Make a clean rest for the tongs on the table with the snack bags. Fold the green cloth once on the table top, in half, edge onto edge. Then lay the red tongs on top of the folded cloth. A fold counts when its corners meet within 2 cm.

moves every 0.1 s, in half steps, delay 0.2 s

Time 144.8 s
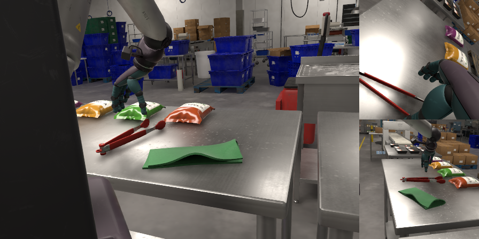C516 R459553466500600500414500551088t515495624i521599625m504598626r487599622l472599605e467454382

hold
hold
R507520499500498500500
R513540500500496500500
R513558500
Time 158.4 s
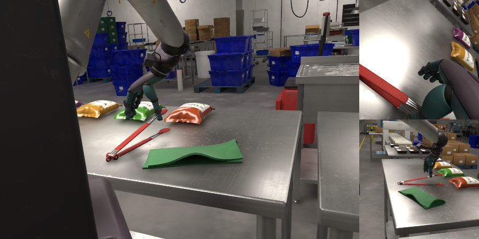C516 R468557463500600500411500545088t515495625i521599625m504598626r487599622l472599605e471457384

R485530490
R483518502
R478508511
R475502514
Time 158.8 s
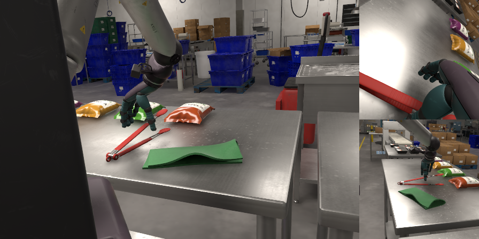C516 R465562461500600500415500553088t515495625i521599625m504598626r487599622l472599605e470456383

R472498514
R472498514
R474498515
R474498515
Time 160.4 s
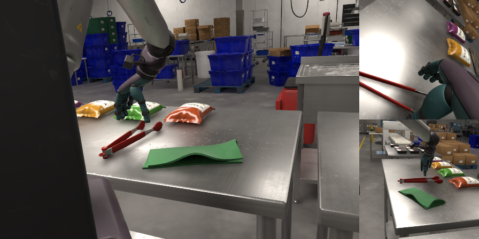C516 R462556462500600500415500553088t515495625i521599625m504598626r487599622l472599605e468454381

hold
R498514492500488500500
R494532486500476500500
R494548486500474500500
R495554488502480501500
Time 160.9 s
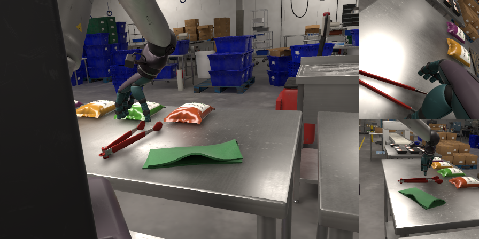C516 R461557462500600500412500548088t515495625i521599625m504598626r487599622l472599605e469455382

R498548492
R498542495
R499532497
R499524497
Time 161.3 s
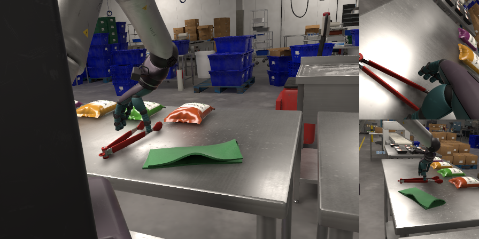C516 R461565460500600500408500540088t515495625i521599625m504598626r487599622l472599605e472459386

R499514497500500500500
hold
hold
hold
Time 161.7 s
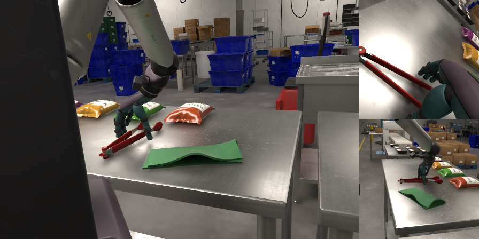C516 R461569460500600500408500540088t515495625i521599625m504598626r487599622l472599605e473460388

hold
Rt500511500i500488500m500489500r500489500l500490504
hold
Rt500510500i500489500m500489500r500489500l500489503
Rt500509500i500489500m500488500r500489500l500489500
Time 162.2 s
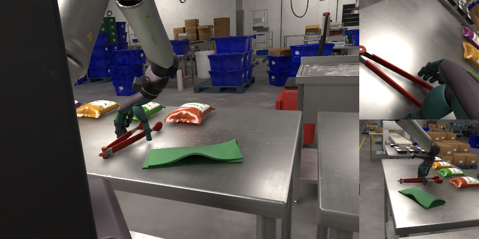C516 R461569460500600500408500540071t515503625i521589626m504590626r487590622l473590609e473460388

Rt500509500i500488500m500488500r500488500
Rt500509500i500488500m500488500r500492500l500498499
Rt500509500i500490500m500494500r500504500l500511499
Rt500509500i500495500m500499500
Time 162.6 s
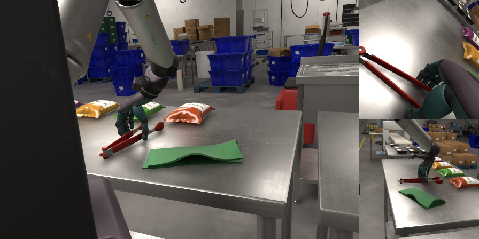C516 R461569460500600500408500540048t515513625i521576626m504576626r487578622l473580609e473460388

Rt500504499i500497499m500497499r500499500l500502500
Rt501517497i499490498m500493498r500497499l500499500
Rt503529491i499483495m500489496r500496499
Rt503532490i499482495m500490497r500495499l500499500
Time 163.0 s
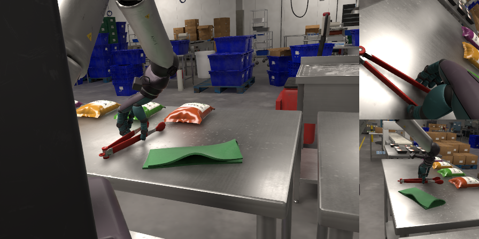C516 R461569460500600500408500540039t515519624i521572625m504573625r487580622l473587610e473460388

Rt503526491i500482495m500492498
Rt501511497i500484496m500493500
Rt500501501i500490498r500498500
Rt500495502i499494499m500496500
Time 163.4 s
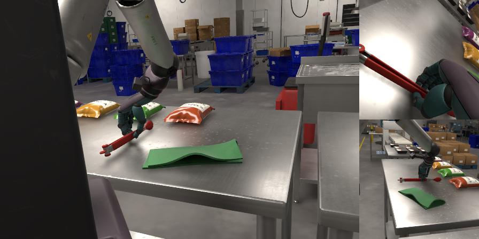C516 R461569460500600500408500540007t516540620i521561624m504563623r487575621l473586610e473460388

Rt500491503i500499501m500500501r500500501l500501500
Rt500492502i500502501m500502501
R501494498t500495501i500502500m500502501
R501478498t500499500r500499500l500501500
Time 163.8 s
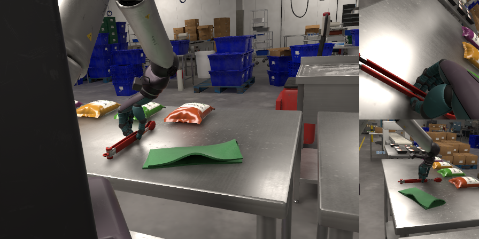C516 R461569460500600500408500540019t515527624i521561625m504563625r487575622l473587610e473460388

R501456498t500501500i500499500
R502424496t500502500i500499500m500499500
R504402493500502500500l500501500
R516400483500510500500
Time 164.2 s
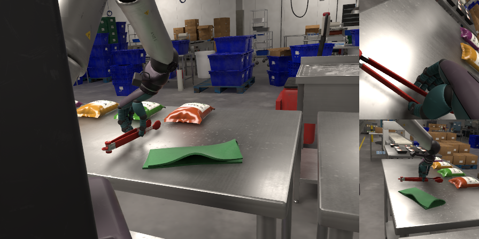C516 R461563460500600500408499540028t515522625i521564626m504565626r488574622l473588610e471458385

R530416473500518500500t500503499l500501500
R545444463500530500500l500502499
R553470456497540501500
R561488451498546499500i500499500
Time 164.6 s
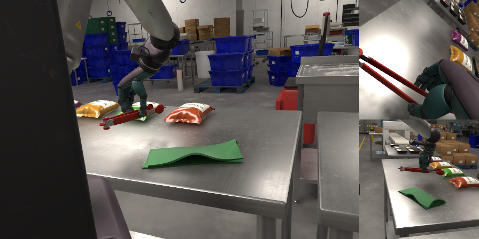C516 R465549457500600501412499548030t515520625i521564626m503566626r488574622l472589609e468451376

R564498448500548500500
R566502445500548500500
R567504443500546500500
R569504444500546500500t500503500
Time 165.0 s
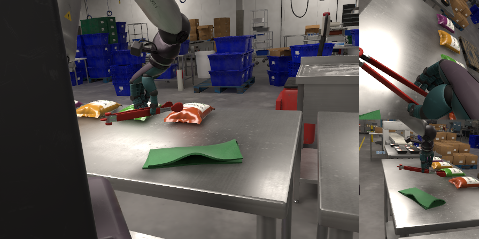C516 R475548449500600500428500570030t515520624i521565626m503566626r488574622l473588610e467446367

R569504444498548499500
R569506444498548499500
R567506443499548497500
R566504445501548498500
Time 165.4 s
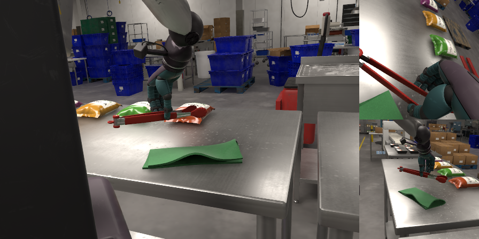C516 R487549440500600500450500587032t515519625i521565626m503566626r488574622l473588610e465444360

R566504445500548500500
R568504446500546500500
R566506445500546500500
R561504451498542499500
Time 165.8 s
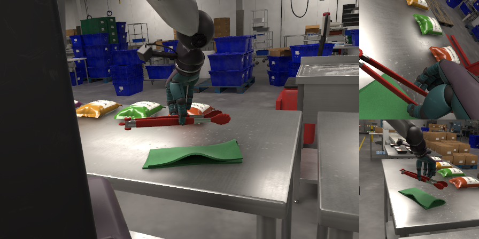C516 R500551429500600500479500598032t515519625i521565626m503566626r488574622l473588610e464442355

R550504457498536499500
R533502472498524499500
hold
hold
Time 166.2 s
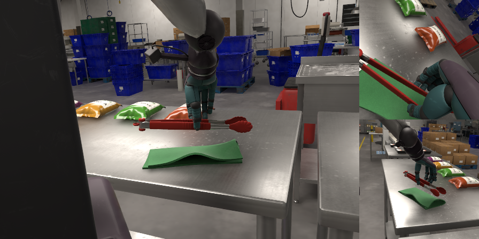C516 R507551423500600499497501600032t515519625i521565626m503566626r488574622l473588610e463441352

R501498498
hold
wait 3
R500500500
hold
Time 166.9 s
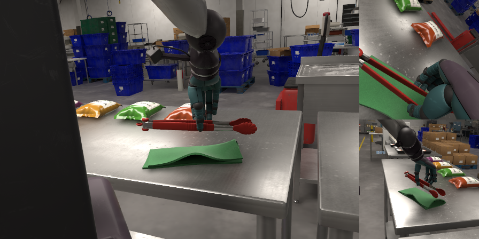C516 R508551423500600499499501600032t515519625i521565626m503566626r488574622l473588610e462441352

hold
hold
R499522502503500499500
R500544504
R499558506
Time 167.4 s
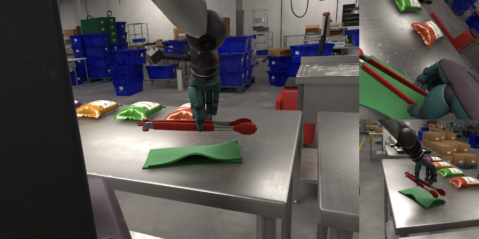C516 R508552423500600499499501600032t515519625i521565626m503566626r488574622l473588610e463441352

R500558504
R499550502
R498540499e523512526
R498530499
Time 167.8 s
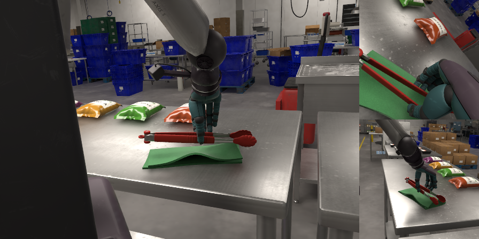C516 R508562424500600500499500600032t515519625i521565626m503566626r488574622l473588610e469444357

R498522499
hold
hold
hold
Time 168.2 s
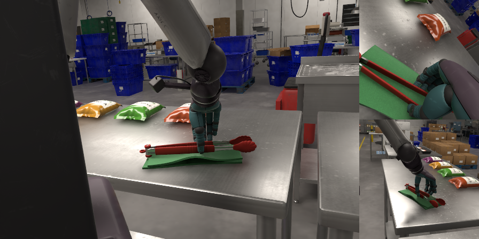C516 R508566424500600500499500600032t515519625i521565626m503566626r488574622l473588610e471445360

hold
R501502498t500502500i500499500m500499500l500502500
Rt500499500i500499500m500499500l500501500
Rt500498500i500502500m500502500r500502500l500502499
Rt500496500i500505500m500504500r500505500l500503499
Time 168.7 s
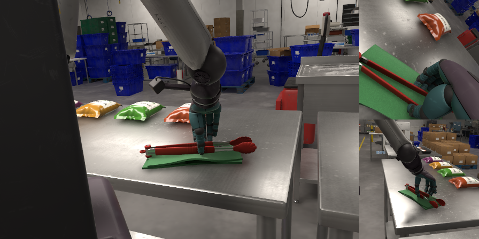C516 R508566424500600500499500600033t515518625i521565626m503566626r488574622l473589609e472445360

Rt500491499i500516499m500513499r500511500l500508497
Rt500481499i500526499m501521499r500516500l499515493
Rt500480498i500519499m501520498r500512500l500510496
Rt500493500i500509500r500505500l499506497
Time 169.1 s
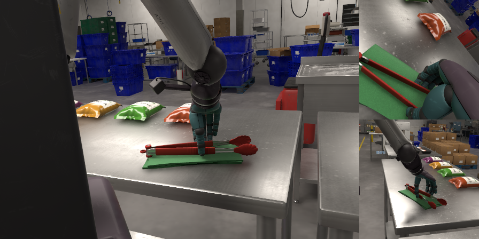C516 R508567424500600500499500600057t515508625i521580626m504579626r488585622l473596607e472445360

Rt500504500m500503500l499501500
Rl500497502
Rt500505500l500494503
Rm500499500l500493503
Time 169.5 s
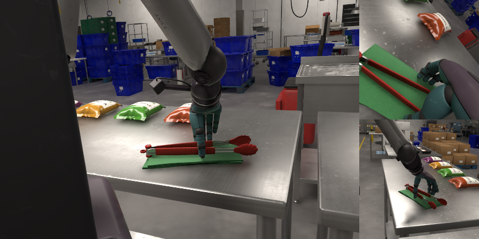C516 R508567424500600500499500600073t515502624i521590626m504590625r488590622l472600605e472445360

R500490500l500494503
R500474500
R499452497
R500430496
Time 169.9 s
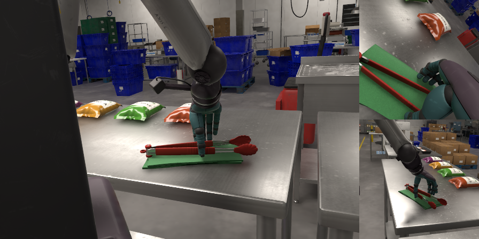C516 R508565424500600500499500600070t515504624i521589626m504590625r488590622l472592608e471445360

R499412488
R501398478
R498394461
R500396445
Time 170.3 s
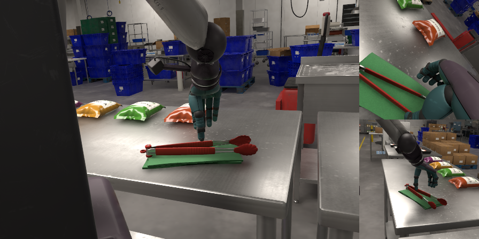C516 R508552423500600500499500600070t515504624i521589626m504589625r488590622l473590609e463441352

R501404435
R501414435
R500426441
R501438451
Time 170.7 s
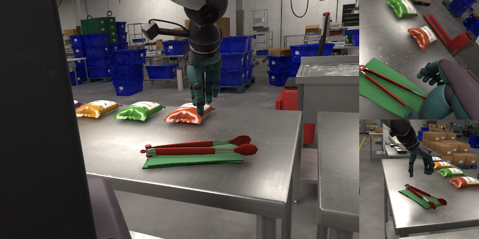C516 R508534412500600501499499600070t515504624i521589626m504589625r488590622l473590609e452439339

R501456464
hold
R500490491
hold
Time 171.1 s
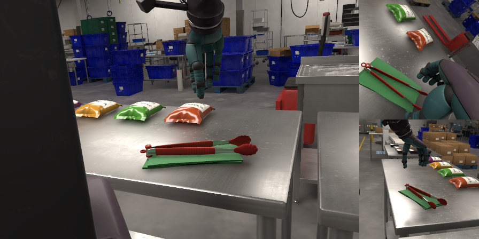C516 R508527407500600501499499600070t515504624i521589626m504589625r488590622l473590609e446439333

hold
hold
hold
hold
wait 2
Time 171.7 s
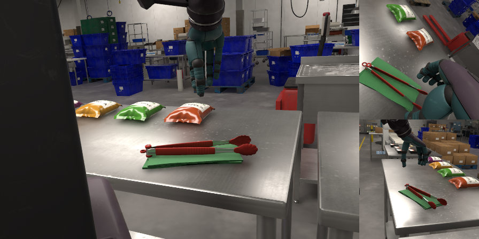C516 R508527406500600500499500600070t515504624i521589626m504589625r488590622l473590609e446439333

hold
hold
hold
hold
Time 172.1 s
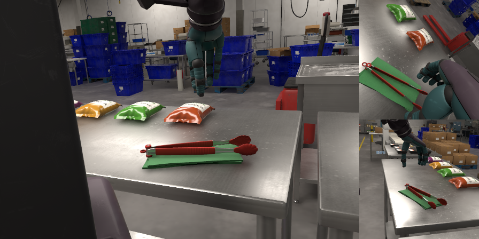C516 R508527406500600500499500600070t515504624i521589626m504589625r488590622l473590609e446439333

hold
hold
hold
hold
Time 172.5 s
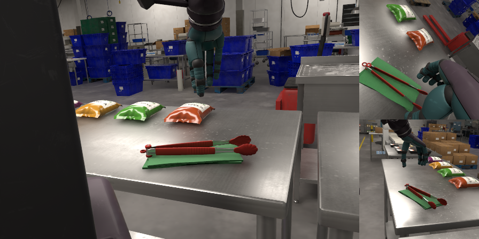C516 R508527406500600500499500600070t515504624i521589626m504589625r488590622l473590609e446439333

done
